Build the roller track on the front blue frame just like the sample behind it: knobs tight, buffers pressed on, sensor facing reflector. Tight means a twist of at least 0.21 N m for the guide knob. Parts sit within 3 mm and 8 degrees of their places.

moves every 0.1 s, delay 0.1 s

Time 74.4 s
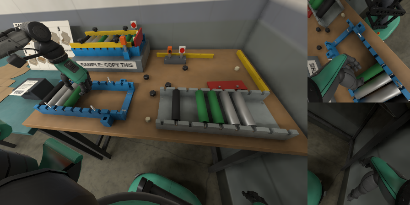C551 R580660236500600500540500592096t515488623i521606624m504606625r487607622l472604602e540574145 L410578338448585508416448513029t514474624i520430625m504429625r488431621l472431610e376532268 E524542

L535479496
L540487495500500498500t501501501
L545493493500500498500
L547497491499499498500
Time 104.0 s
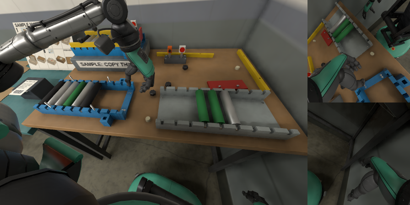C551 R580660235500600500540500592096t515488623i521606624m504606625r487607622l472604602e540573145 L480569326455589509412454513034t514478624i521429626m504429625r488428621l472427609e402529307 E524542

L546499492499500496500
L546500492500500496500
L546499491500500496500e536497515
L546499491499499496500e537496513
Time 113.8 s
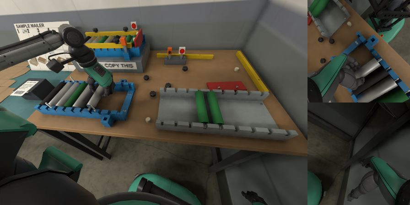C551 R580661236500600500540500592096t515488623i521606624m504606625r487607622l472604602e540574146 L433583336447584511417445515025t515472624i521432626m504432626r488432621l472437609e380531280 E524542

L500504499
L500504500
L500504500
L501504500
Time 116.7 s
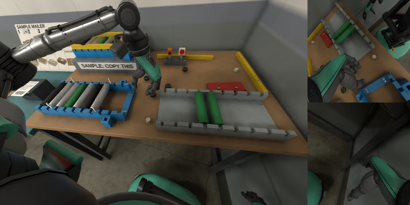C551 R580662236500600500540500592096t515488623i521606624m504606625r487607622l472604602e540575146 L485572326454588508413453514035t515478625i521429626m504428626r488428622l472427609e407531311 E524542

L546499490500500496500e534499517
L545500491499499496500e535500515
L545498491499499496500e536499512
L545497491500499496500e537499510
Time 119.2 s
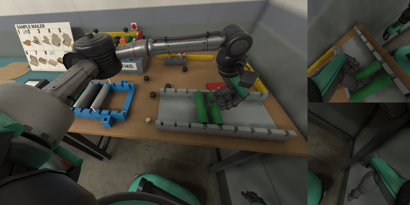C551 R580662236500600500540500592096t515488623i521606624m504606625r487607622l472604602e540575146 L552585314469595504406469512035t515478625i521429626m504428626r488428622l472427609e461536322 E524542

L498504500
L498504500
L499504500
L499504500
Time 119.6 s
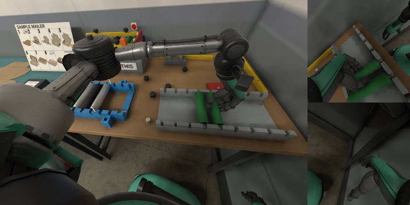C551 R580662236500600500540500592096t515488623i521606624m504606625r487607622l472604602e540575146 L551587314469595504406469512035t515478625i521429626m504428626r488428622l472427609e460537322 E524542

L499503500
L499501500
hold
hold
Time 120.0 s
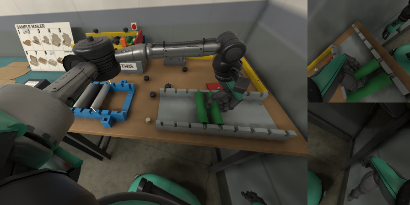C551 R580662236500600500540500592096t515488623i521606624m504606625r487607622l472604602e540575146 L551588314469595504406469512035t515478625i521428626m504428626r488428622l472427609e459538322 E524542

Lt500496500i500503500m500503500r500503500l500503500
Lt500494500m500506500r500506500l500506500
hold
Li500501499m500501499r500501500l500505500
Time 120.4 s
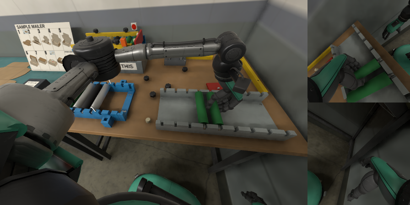C551 R580662236500600500540500592096t515488623i521606624m504606625r487607622l472604602e540575146 L551588314469595504406469512029t515474625i521430626m504431626r488431622l472431609e459538322 E524542

Lt501488497i500509498m500504498r500503499l500504500
Lt502476492i500515496m500507497r500505498
Lt504467487i500519494m500510497r500506498
Lt503469487
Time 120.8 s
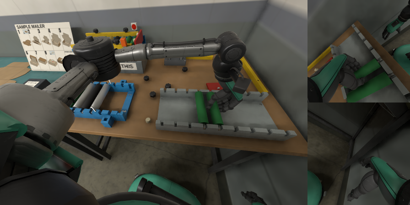C551 R580662236500600500540500592096t515488623i521606624m504606625r487607622l472604602e540575146 L551589314469595504406469513026t515472624i521432626m504431625r487431622l472435609e459538322 E524542

Lt503469488i499519494m500510497l500501500
hold
hold
L500491500
L500482500
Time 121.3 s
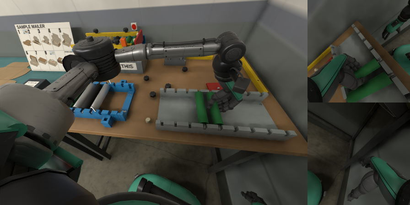C551 R580662236500600500540500592096t515488623i521606624m504606625r487607622l472604602e540575146 L551588314469595504406469513026t515472624i521432625m503431625r487431622l472436609e459538322 E524542

L500472499
L499466498e501482500
L495466500
L488472502500500501500
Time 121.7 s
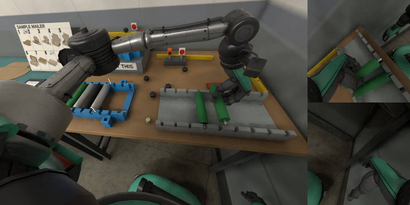C551 R580662236500600500540500592096t515488623i521606624m504606625r487607622l472604602e540575146 L550576314469595505406469512026t516472624i520432625m503432625r487432621l472436609e460533322 E524542

L474481504500500502500
L462488507501500503500
L456494507501501503500
L456497506500501503500e463498500
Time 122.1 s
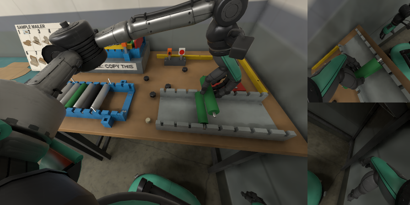C551 R580662236500600500540500592096t515488623i521606624m504606625r487607622l472604602e540575146 L538569316467594506407466512026t516472624i520432625m503432625r487433621l472436609e451529323 E524542

L457499507500501504500e463498498
L457499509500501504500t501469487e464500496
L456498510500500504500e463500493
L455499509501500504500e463501491
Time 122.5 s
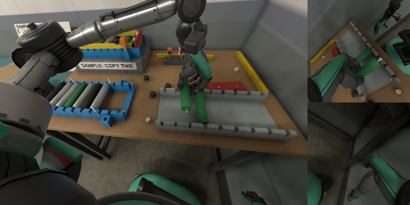C551 R580661236500600500540500592096t515488623i521606624m504606625r487607622l472604602e540574146 L519568319463593507408462513025t516472624i520432625m503432625r487433621l472436609e434528322 E524542

L456499508501501503500e464501489
L456501507500501504500e465502487
L457500508500500504500e466500485
L458500508500500504500
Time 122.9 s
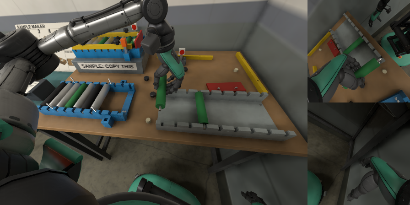C550 R581662236500600500540500592096t515488623i521606624m504606625r487607622l472604602e540575146 L499569323458591508410458513025t516472624i520432626m503432625r487433621l472436609e419530317 E524542

L457500508501501504500t500469488i500520494m501510497r501504499
L458498508501501503500
L458498508500500503500
L457499508500500503500
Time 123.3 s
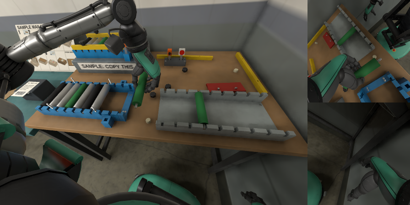C550 R581662236500600500540500592096t515488623i521606624m504606625r487607622l472604602e540575146 L480569327455589509412454514025t516472624i521432626m504432626r488432622l472436609e404530309 E524542

L457499509501501504500
L457499509501501504500
L457500508501500504500
L457501507500500503500
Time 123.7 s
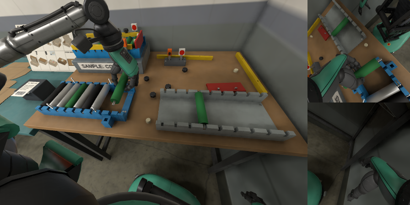C550 R581662236500600500540500592096t515488623i521606624m504606625r487607622l472604602e540575146 L461569331450586511415449514025t515472624i521432626m504432626r488432622l472436609e393531299 E524542

L460504507500501503500
L465508507501501503500
L477514505
L490519502500500501500
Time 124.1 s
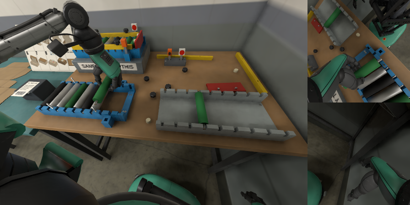C550 R581662236500600500540500592096t515488623i521606624m504606625r487607622l472604602e540575146 L445572334447584512417446514025t515472624i521432626m504432626r488432622l472436609e385531288 E524542

L497519501
L500515500
L500508499t499469488m501510496
hold
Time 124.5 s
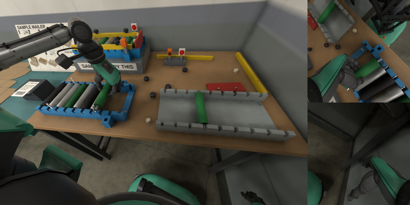C550 R581662236500600500540500592096t515488623i521606624m504606625r487607622l472604602e540575146 L443579334447584512417445514025t515472624i521432626m504432626r488432622l472436609e383531286 E524542

hold
hold
L501500501
L501502501499499500500
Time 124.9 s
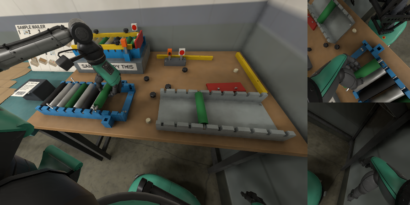C550 R581662236500600500540500592096t515488623i521606624m504606625r487607622l472604602e540575146 L443579334447584512417446514026t514472624i521432626m504432625r488432622l472436609e383531286 E524542

L501503501498498501500
L501503501
L501504500499499500500
L500504500
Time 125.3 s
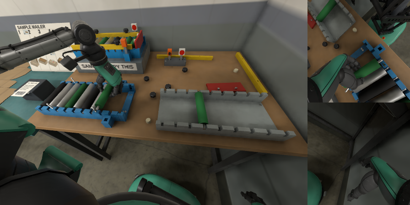C550 R581662236500600500540500592096t515488623i521606624m504606625r487607622l472604602e540575146 L443581335446584509418445514026t514472624i521432626m504432625r488432622l472436609e384532287 E524542

L500504500t502469487i499518494
L500504500
L500504500
L500504500
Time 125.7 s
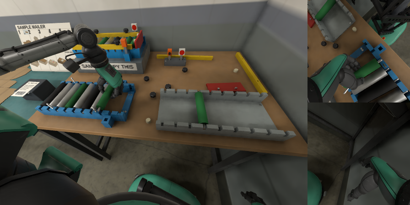C550 R581662236500600500540500592096t515488623i521606624m504606625r487607622l472604602e540575146 L443583335446584509417445514026t514472624i521432626m504432625r488432622l472436609e384532287 E524542

L500504499
L500504499
L500505500
L500504500
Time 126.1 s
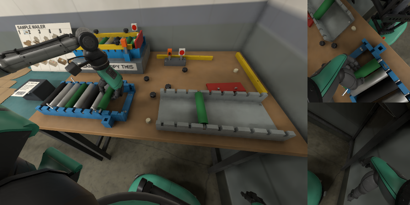C550 R581662236500600500540500592096t515488623i521606624m504606625r487607622l472604602e540575146 L443586335446584509417445514025t515472624i521432626m504432625r488432622l472436609e384532287 E524542

L501504499
L500504499
L500504500
L500504500
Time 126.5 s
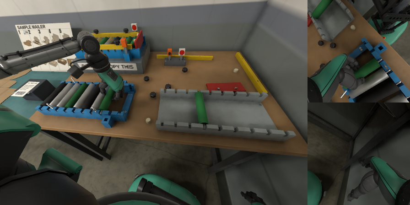C550 R581662236500600500540500592096t515488623i521606624m504606625r487607622l472604602e540575146 L443588335446584509417445513025t515472624i521432626m504432625r488432622l472436609e384532287 E524542

L501503500
hold
hold
hold
L501501499t500484496i500510498m500505499r500502499
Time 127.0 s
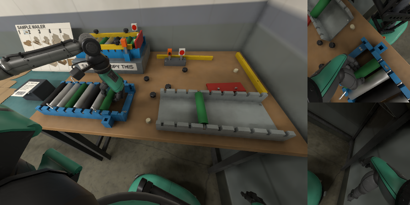C550 R581662236500600500540500592096t515488623i521606624m504606625r487607622l472604602e540575146 L443589335446584508417445514026t515472624i521432626m504432625r488432622l472436609e384533287 E524542

L502501499t501500500i500501500m500501500r500501500
L503499499t500501500i500499500m500499500r500499500l500499500
L503497500t500500499i500498500m500498500r500498500l500498500
L506491499t500500499i500497500m500497500r500497500l500497500
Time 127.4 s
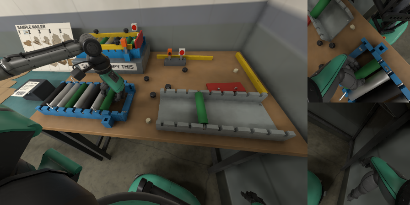C550 R581662236500600500540500592096t515488623i521606624m504606625r487607622l472604602e540575146 L444589334446584508417445514030t515476625i521431626m504431626r488432622l472436609e384533287 E524542

L510484498t500501500i500497500m500496500r500496500l500496500
L518477498t500502500m500498500r500498500
L525473497t500503501l500493500
L531474497m500501500
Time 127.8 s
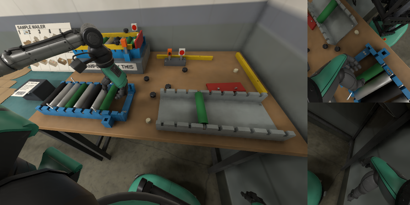C550 R581662236500600500540500592096t515488623i521606624m504606625r487607622l472604602e540575146 L450581334446584509417446514034t515477624i521428626m504428626r488428622l472432609e386533290 E524542

L535479495t500501500e520496526
L541486492500499499500t500499500i500501500
L545492491500499498500
L547496490499500497500
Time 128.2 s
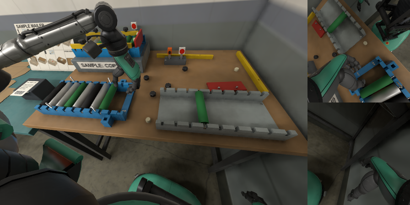C551 R580661236500600500540500592096t515488623i521606624m504606625r487607622l472604602e540574146 L466572330447584508417446513035t515478624i521429626m504429626r488428622l472426609e394531301 E524542

L547498490499500497500
L547498490500499497500
L547497491
L546497491500500498500e536496519
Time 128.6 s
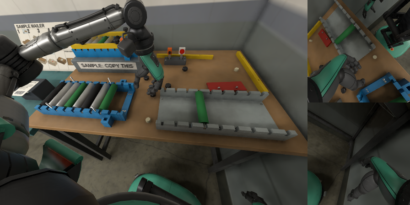C551 R580661236500600500540500592096t515488623i521606624m504606625r487607622l472604602e540574146 L487571326450586507415449513034t515478625i521429626m504429626r488428622l472426609e408531312 E524542

L545497491500500497500e536495516
L545497490500499497500e536497513
L545498489500499497500e538499512
L546498490500500497500e539497509
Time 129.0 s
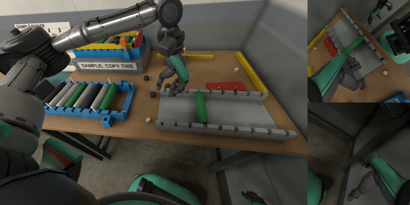C551 R581662236500600500540500592096t515488623i521606624m504606625r487607622l472604602e540575146 L507571322452588507413452512034t515478625i521429626m504429626r488428622l472426609e425530320 E524542

L546499491500500497500
L547496490500500497500
L546501489500500497500
L540507491500499497500
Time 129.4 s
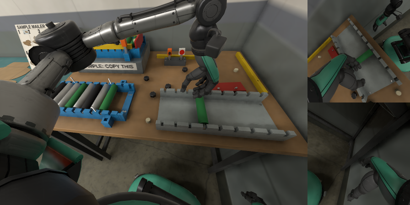C551 R581662236500600500540500592096t515488623i521606624m504606625r487607622l472604602e540575146 L528570318455589506412455512034t515478625i521429626m504429626r488428622l472426609e444529323 E524542

L532514493
L521522496e517506499
L511527498
L505524500
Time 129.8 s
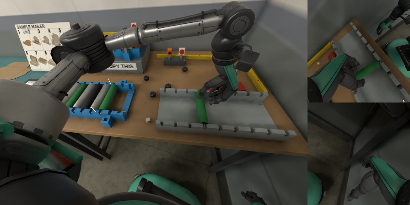C551 R580662236500600500540500592096t515488623i521606624m504606625r487607622l472604602e540575146 L540577315457590506411457512034t515478625i521429626m504429626r488428622l472426609e456531323 E524542

L502518500
L500510500500500499500
L500503500
hold
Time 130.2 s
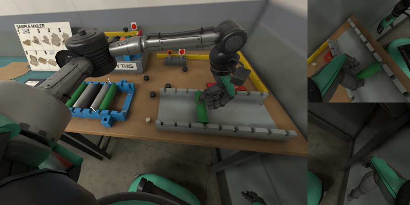C551 R580662236500600500540500592096t515488623i521606624m504606625r487607622l472604602e540575146 L541584315458590506410457512034t515478625i521429626m504429626r488428622l472426609e457534322 E524542

hold
L499500500
L498502500
L497504500
L497505501
L497504501
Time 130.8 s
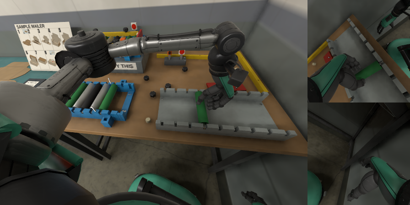C551 R580662236500600500540500592096t515488623i521606624m504606625r487607622l472604602e540575146 L541585315458591506410458512034t515478625i521429626m504429626r488428622l472426609e456535323 E524542

L498504501
L498504501
L498504500
L497504500
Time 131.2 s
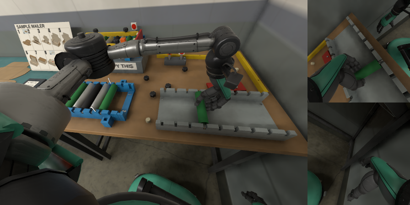C551 R580662236500600500540500592096t515488623i521606624m504606625r487607622l472604602e540575146 L540587315458590506410457512034t515478625i521429626m504429626r488428622l472426609e455536323 E524542

L497504500
L498503500
hold
hold
